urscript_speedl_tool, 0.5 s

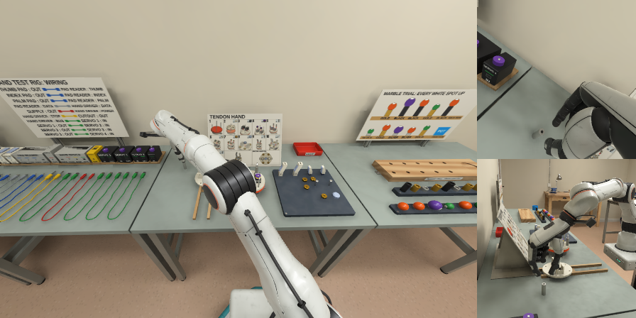R -295 545 704, 2 100 -1, 1 1 100, 13, tips 21 42 176, 22 91 178, 9 62 106, -14 57 94, -30 56 84. Base. Camera 620, 0 62 78, 100 0 0

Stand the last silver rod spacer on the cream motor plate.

speedl(in_tool([0.015, 0.008, 0.005, 0.01, 0.00, -0.05]), a=5)
rq_move(230)
set_thumb([0.000, 0.000, 0.000])
set_index([0.000, 0.000, 0.000])
set_middle([0.000, 0.000, 0.000])
set_ring([0.000, 0.000, 0.000])
set_little([0.000, 0.000, 0.000])
set_base([0.000, 0.000, 0.000])
